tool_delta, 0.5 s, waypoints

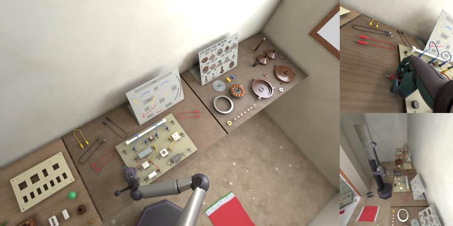R -172 1301 114, -24 97 5, -27 -12 95, 11, tips 17 28 107, 18 66 108, 7 43 74, -10 40 66, -22 39 60. Base. Camera 1323, 8 91 40, 100 -9 0

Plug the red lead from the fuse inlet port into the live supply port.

R496499507500500500499t500500500m500500500r500500500l500500500 B500500500
